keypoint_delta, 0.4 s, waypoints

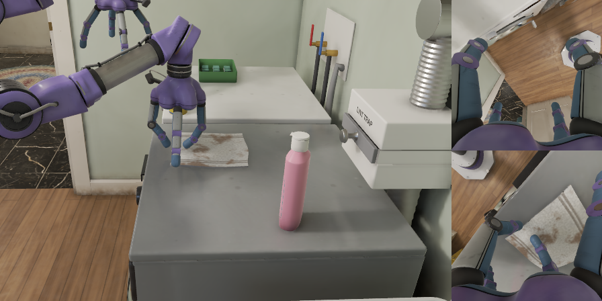R -111 493 1007, -4 100 -1, 100 5 8, 30, tips 0 -25 179, 146 0 158, 0 24 179, -146 0 158. L -343 334 1412, -5 100 6, 39 7 -92, 195, tips 0 110 179, 110 0 179, 0 -110 179, -110 0 179. Camera 529, 2 46 89, 100 -3 0

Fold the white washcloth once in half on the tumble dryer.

R501512497493500505502501501i500500500m500500500r500500500 L500500500
